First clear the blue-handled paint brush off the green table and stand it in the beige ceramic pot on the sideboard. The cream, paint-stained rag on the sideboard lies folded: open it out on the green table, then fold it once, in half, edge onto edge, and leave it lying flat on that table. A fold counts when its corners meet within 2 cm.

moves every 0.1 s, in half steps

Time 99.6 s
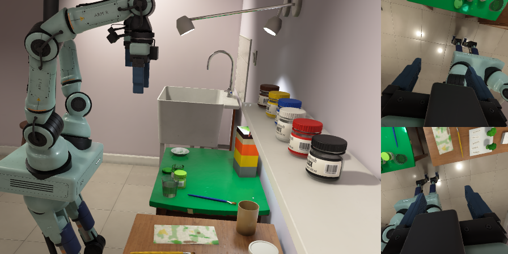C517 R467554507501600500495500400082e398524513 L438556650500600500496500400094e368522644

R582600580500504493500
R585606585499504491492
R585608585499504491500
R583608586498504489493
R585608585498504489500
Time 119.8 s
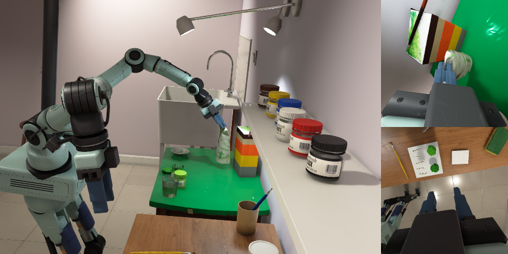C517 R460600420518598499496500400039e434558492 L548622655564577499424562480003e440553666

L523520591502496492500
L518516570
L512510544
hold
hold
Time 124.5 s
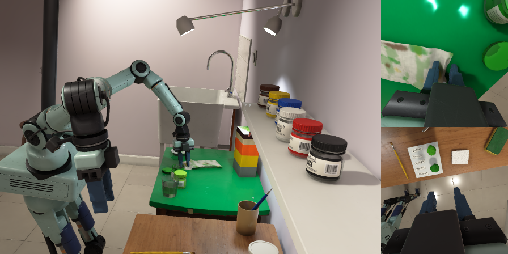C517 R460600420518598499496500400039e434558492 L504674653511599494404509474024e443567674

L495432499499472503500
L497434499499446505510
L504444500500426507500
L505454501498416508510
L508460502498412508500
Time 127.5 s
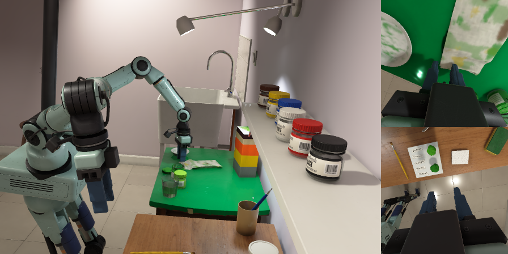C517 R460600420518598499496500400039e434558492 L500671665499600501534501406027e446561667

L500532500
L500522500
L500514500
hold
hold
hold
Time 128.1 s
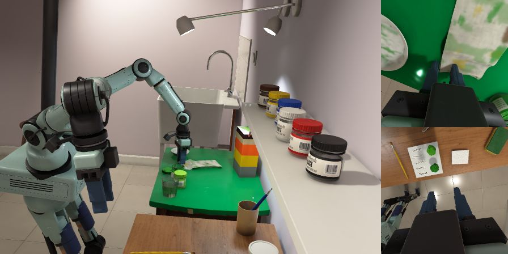C517 R460600420518598499496500400039e434558492 L500675665500600500534500406027e447564667

L501504497501500502494
L502502496501500502489
L503502494
L503500494500500500496
L502496492
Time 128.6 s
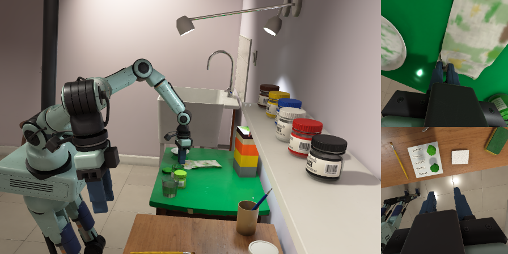C517 R460600420518598499496500400039e434558492 L500675665499600501534501406011e447564666

L502490492500500500494
L504488491500500500494
L504490491
L502496492
L502496492
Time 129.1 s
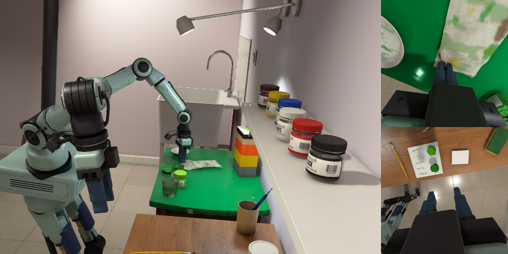C517 R460600420518598499496500400039e434558492 L501673663499600500534501406005e447563666

L505480488500500500490
L506462483
L506460483
hold
hold
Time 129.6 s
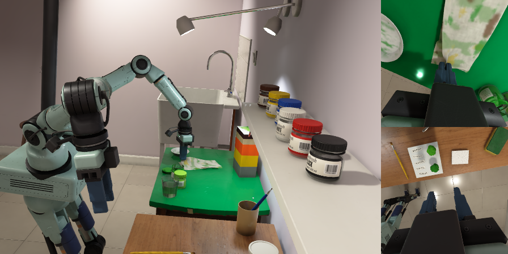C517 R460600420518598499496500400039e434558492 L501668660499600500534501406002e446560664

hold
hold
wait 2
L502478487517502506500
L507454473534506510500
L514438445545508513500
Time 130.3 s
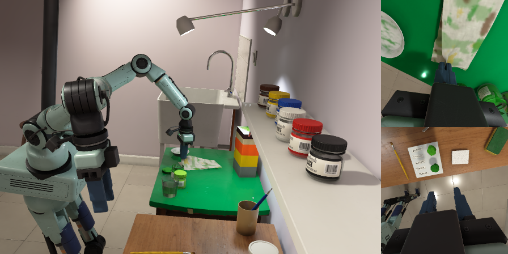C517 R460600421518598499496500400039e434558492 L502664658496599509533510406002e447558660

L520440428547508512500
L524454411544508511500
L527470403541508511500
L528492398539506512500
L528512398538506510500e552560391
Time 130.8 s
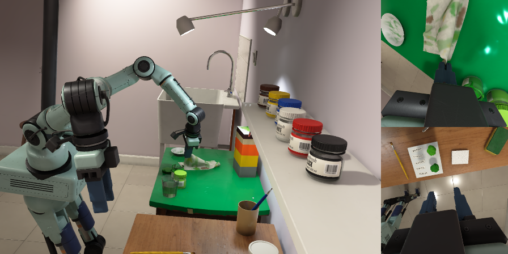C517 R460600420518598499496500400039e434558492 L506657642490593535527536411002e455558640

L527534403536506509500
L523552412531506510500
L519564431525506506500
L512568449516504504500
L509562467
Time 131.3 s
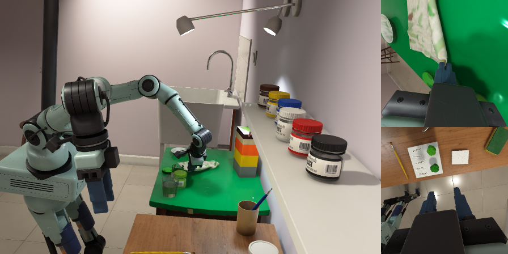C517 R460600420518598499496500400039e434558492 L511666626486584553521555419002e463574621

L505554481
L504538491
hold
hold
hold
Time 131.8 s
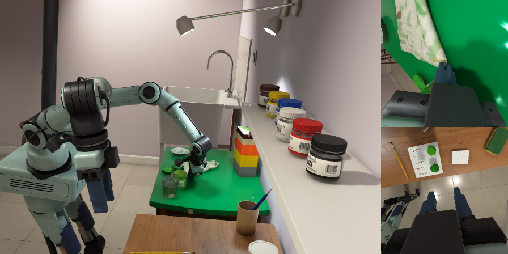C517 R460600420518598499496500400039e434558492 L511673624487583554520556420002e465580618

hold
L500500500501500502512
hold
hold
L499502498500500500500
L500498496
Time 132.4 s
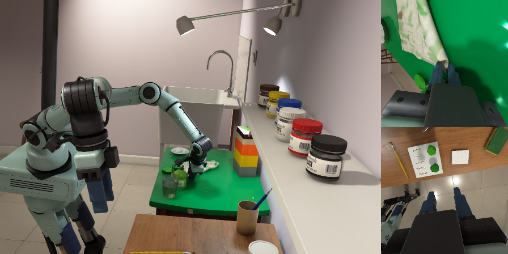C517 R460600420518598499496500400039e434558492 L511673624486582555520557420013e465581618

L503478489497500499500
L506452487495500499523
L513430513479500496500
L517424545463500492524
L521424578449500488500
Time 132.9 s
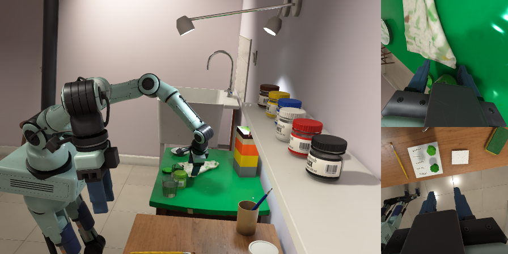C517 R460600420518598499496500400039e434558492 L513663626488589545522546414058e463573623

L523426593442500485520
L522428596442500485500
L523430593442500485511
L520438581451500487500
L516448567459500489500
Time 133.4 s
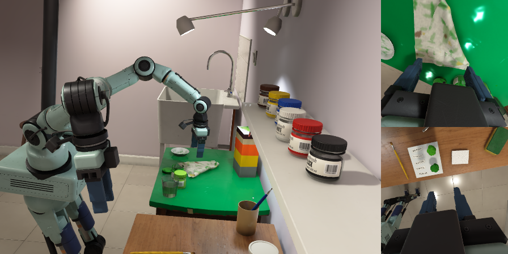C517 R460600420518598499496500400039e434558492 L517650644497600509524510403089e453559649

L511466542474500492500
hold
L502492508
hold
hold
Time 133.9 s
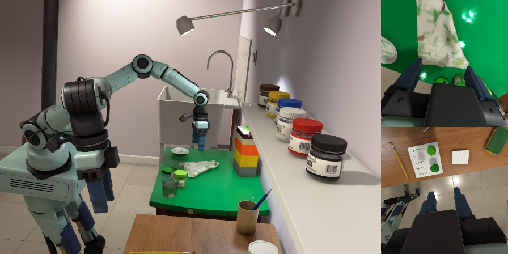C517 R460600420518598499496500400039e434558492 L518647648500600501524501403089e450558655

hold
L501512506498482501491
L504526514498462501478
L506540522501442502500
L506548526501428502487e515530503
L507550528501422502500
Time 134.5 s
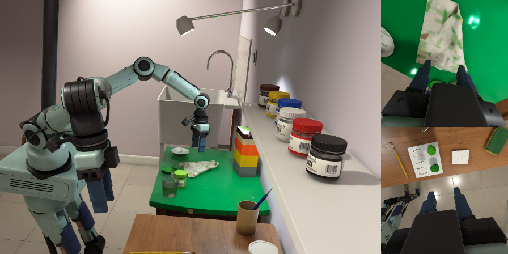C517 R460600420518598499496500400039e434558492 L519651651499600501547501412054e452561655

L508552530500418500486
L507554531500418500500
L509554532502418499488
L508552530500418500500
L507550528500422500494
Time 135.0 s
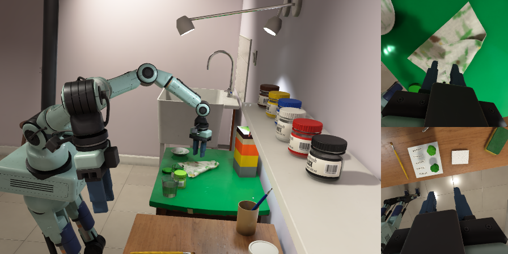C517 R460600420518598499496500400039e434558492 L520661656499600500584501445028e455568655

L505548525500434500500
L504546519500450500500
L503546512500468500500
L501544506
L500542504
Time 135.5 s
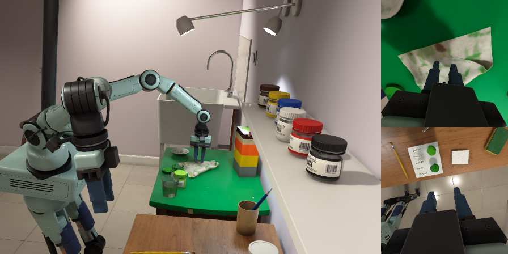C517 R460600420518598499496500400039e434558492 L521671660499600499598501481022e458574655

L501536502
L500524500
hold
hold
L499506498501500502500
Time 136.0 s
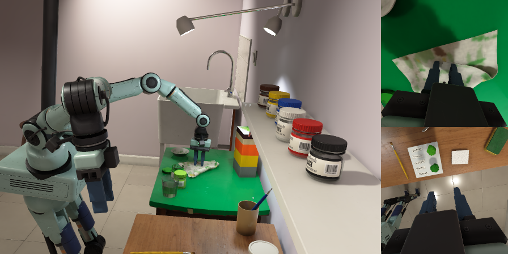C517 R460600420518598499496500400039e434558492 L521675661499600500598501482022e459577655

hold
hold
hold
L502504499500500500493
L503504498500502500490
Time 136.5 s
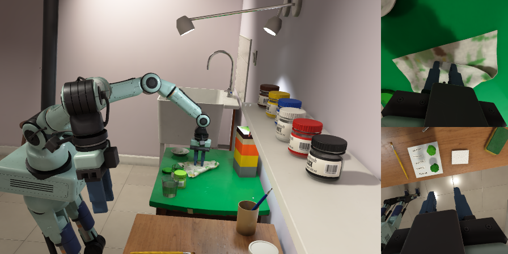C517 R460600420518598499496500400039e434558492 L521675660499600500598501483022e459577655

L506502499
L508502498499502503494
L510498497498500501494
L511494496500500500495
L510494497500500500500
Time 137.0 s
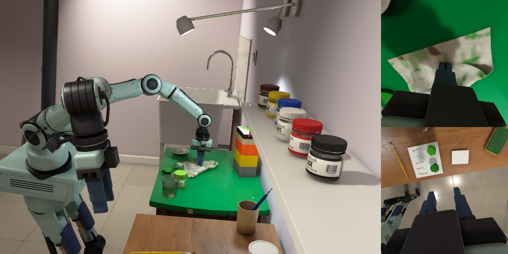C517 R460600420518598499496500400039e434558492 L523675660499600500598501482002e460578654

L508494498
L505486497
L508476493
L511466491
L512464488
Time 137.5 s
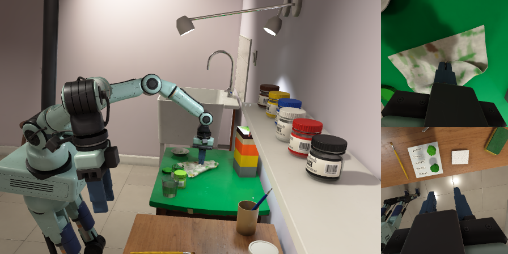C517 R460600420518598499496500400039e434558492 L525672659499600500598501482002e460577653

L509472492
hold
hold
hold
hold
L504488495511516498500
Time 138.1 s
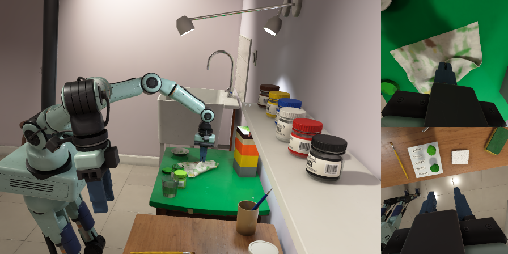C517 R460600420518598499496500400039e434558492 L526668658499600500598501482002e460576652

L508474490520534498500
L518460483530552496500
L526452478536562495500
L538452466539568496500
L553454455541570495500
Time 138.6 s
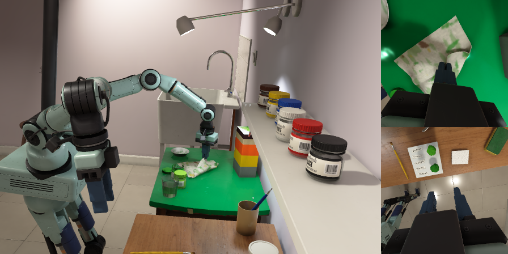C517 R460600420518598499496500400039e434558492 L529662656503599515590504457002e460570645

L564462444541570495500
L572472437541570495500e515514431
L574490433541568495500
L576508432541568495500
L574532433538566494500
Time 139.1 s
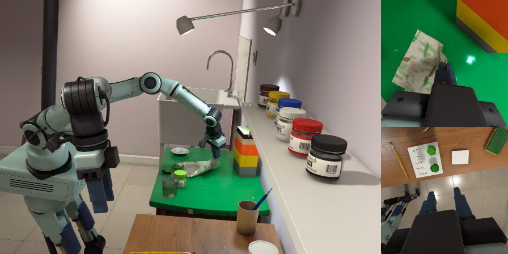C517 R460600420518598499496500400039e434558492 L541656645518591537562518424002e463573631

L569550436536564495500
L556562449529550494500
L542566461521536497500
L528562477512522497500
L515554486
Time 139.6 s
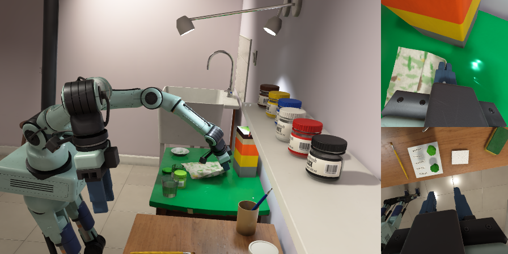C517 R460600420518598499496500400039e434558492 L553668634536581546532535412002e466587620

L508538493
hold
hold
hold
hold
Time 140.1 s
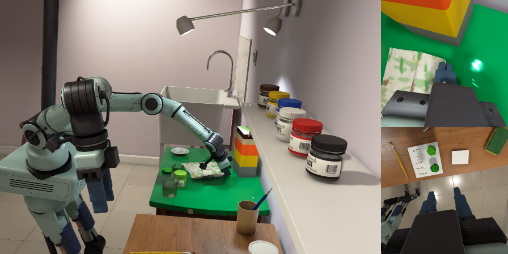C517 R460600420518598499496500400039e434558492 L554672633537581546530536412002e467591619

L500500500500500500512
hold
hold
hold
L500496500
L500478493498500501500
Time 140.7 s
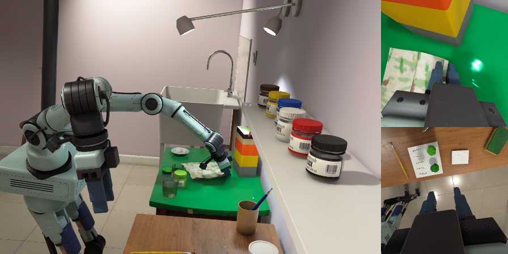C517 R460600420518598499496500400039e434558492 L554672633537581546530536412014e467591619

L496456486495498503517
L468440489486498511500
L434436502476496519523
L404440515467496526500
L388442522460494531517
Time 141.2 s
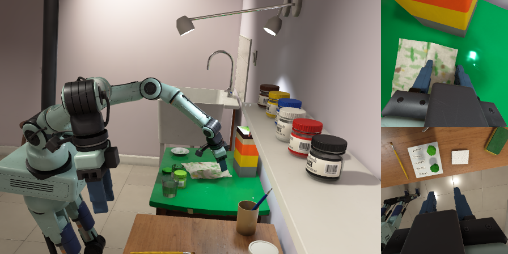C517 R460600420518598499496500400039e434558492 L545661633529589536529527408062e464577625

L380444524458494532500
L378444525457494533516
L380446524459494533500
L384448524461494532509
L400454519465496527500
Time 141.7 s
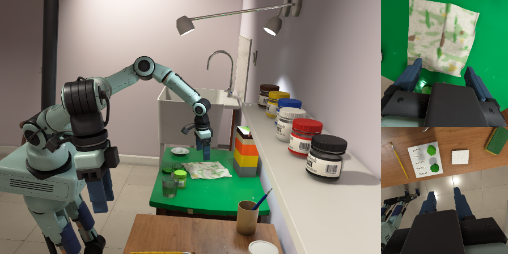C517 R460600420518598499496500400039e434558492 L522651638508599510529508405090e454558644

L419462515471496522500
L448476510480498514500
L471488506
L489496502496500505500
hold
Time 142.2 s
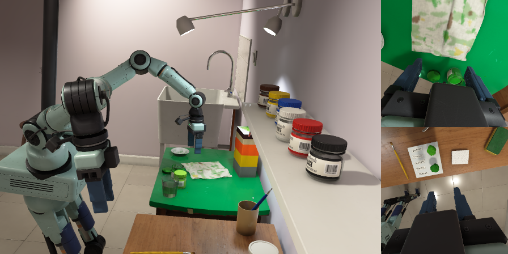C517 R460600420518598499496500400039e434558492 L514647639500600500530500405090e448553651

hold
L500500500
L504502502502500499490e501506506
L523514507501500495500
L546530515503500489486
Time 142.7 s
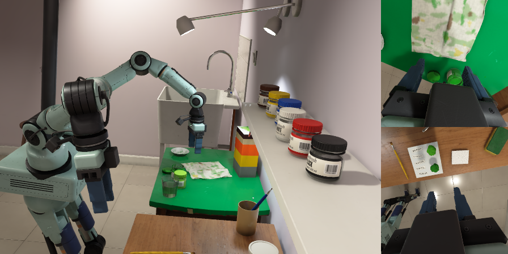C517 R460600420518598499496500400039e434558492 L514647639500600500530500405080e449554652

L573548525504500484500
L591558528507500480485
L600564532507500477500
L603566532509500476488
L600564532508500474500
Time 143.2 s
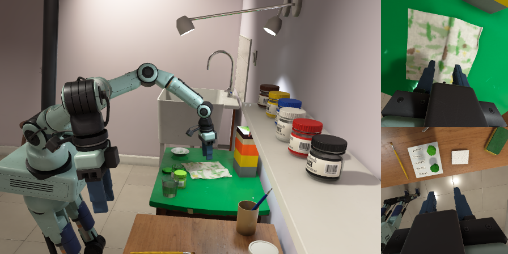C517 R460600420518598499496500400039e434558492 L530658644513599504530500405039e456566650

L593562529507500477497
L573556522505500481500
L551550516505500488500
L529544511
L515542505502500496500
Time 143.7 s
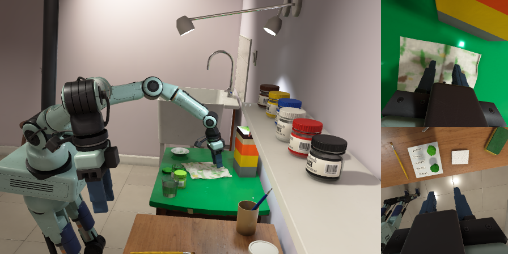C517 R460600420518598499496500400039e434558492 L544669649524597508530500405036e462580648

L505538501
L503534501501500497508
L500524500
hold
hold
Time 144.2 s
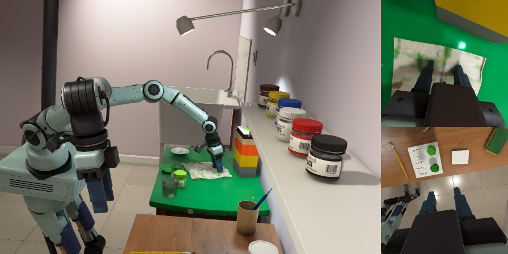C517 R460600420518598499496500400039e434558492 L545674649525596508530500405044e463584647

L500504500500500500509
hold
L500504500500500500509
hold
hold
hold
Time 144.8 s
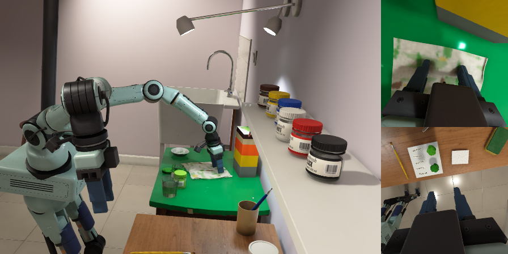C517 R460600420518598499496500400039e434558492 L545674649525596508530500405061e463584647

L494478497499500503500
L485454490499500505509
L461430477497500511500
L434420462494500517508
L409420452493500523500
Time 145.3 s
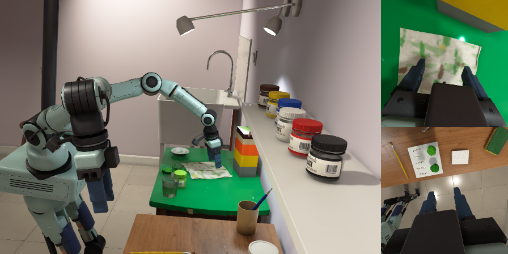C517 R460600420518598499496500400039e434558492 L540666646521598507530500405078e461576648

L399422446492500526508
L396424445492500526500
L399426446492500526504
L412436452493500523500e463438508
L427448462495500519500e469454507
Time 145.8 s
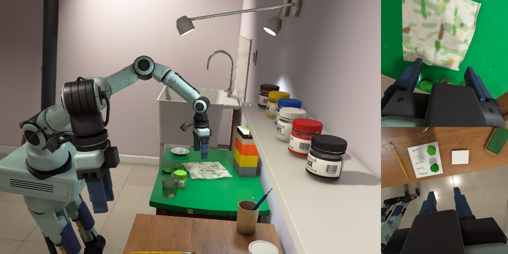C517 R460600420518598499496500400039e434558492 L520650635504600501530500405090e453559648

L454468476
L474482487
hold
hold
hold
hold
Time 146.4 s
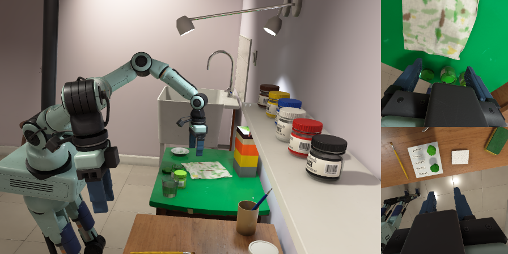C517 R460600420518598499496500400039e434558492 L515647633500600500530500405090e450555649

L531514498502498492488
L562530496506496483471
L596546494510494473500
L616554492512492465483
L628558492514492461500
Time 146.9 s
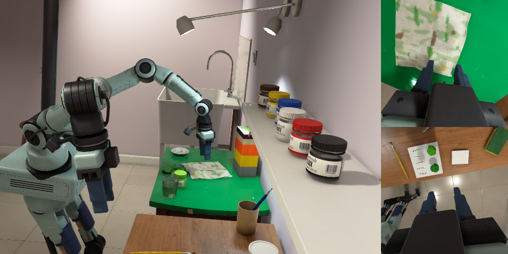C517 R460600420518598499496500400039e434558492 L529654632513599505533501406044e455561645

L634560491515492459484
L634560491515492459500
L628558489515492459493
L609554492512494465500
L585548494509494472500
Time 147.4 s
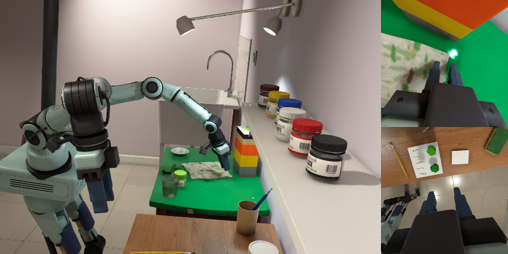C517 R460600420518598499496500400039e434558492 L552664631535592515538501408021e464578633

L556544497
L534544499505498488500
L517542502
L508538502
L504526502
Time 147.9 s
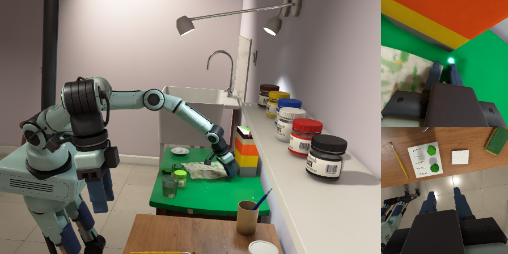C517 R460600420518598499496500400039e434558492 L559673631542589518540500408021e467589629

hold
hold
hold
L500508500
hold
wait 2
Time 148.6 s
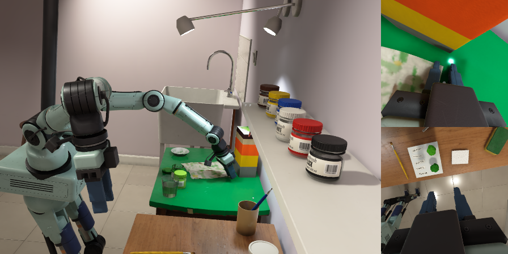C517 R460600420518598499496500400039e434558492 L559674631543588519540500408021e467591629

L498506504498500501494
L497506506498500501491
hold
L497504506500500500488
L494502510
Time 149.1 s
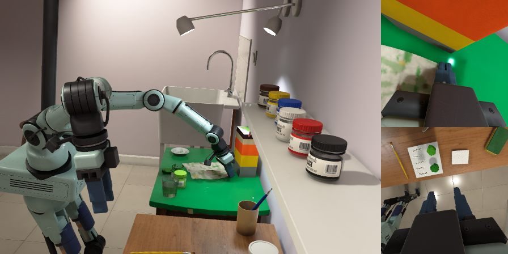C517 R460600420518598499496500400039e434558492 L559674631543588518540500408001e467590629

L494500510
L494500510
L497498506
L497488506
L496474509
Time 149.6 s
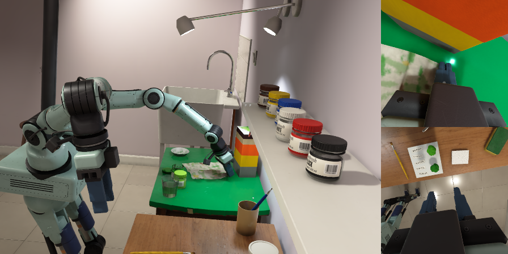C517 R460600420518598499496500400039e434558492 L558673633543588519540500408001e467588630

L495464512
L494460513
L496470509
hold
hold
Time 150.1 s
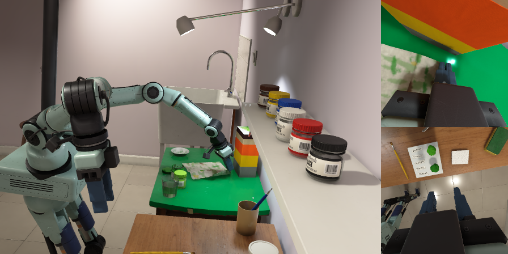C517 R460600420518598499496500400039e434558492 L558667635543588518540500408001e465583632

hold
hold
L498478513487510498500
L496456528475518494500
L491438552466526490500
L486434566464528486500
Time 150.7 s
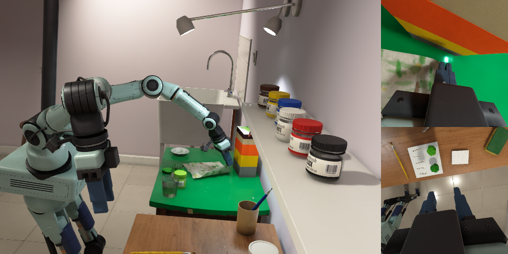C517 R460600420518598499496500400039e434558492 L557661640547588504531488406001e463578641

L480442581466528485500
L478454589467526487500
L476472598470524488500
L475492600471524489500
L475510600472522488500
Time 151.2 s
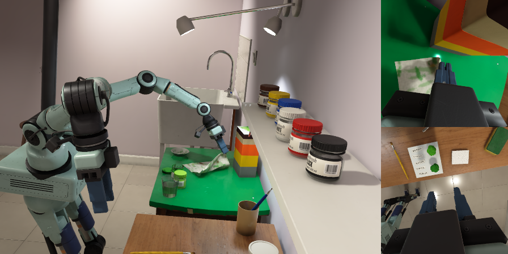C517 R460600420518598499496500400039e434558492 L552655657552583478514466407001e453578668

L476526598472522488500
L478544589475520489500
L481558578478518490500
L483566559484512493500
L488564539488508495500
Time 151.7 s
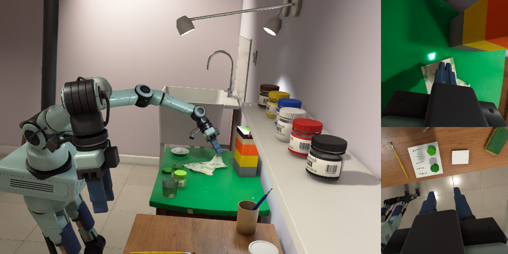C517 R460600420518598499496500400039e434558492 L548664673553575459500452412001e447597680

L493558523
L496550514
L498536508
hold
hold
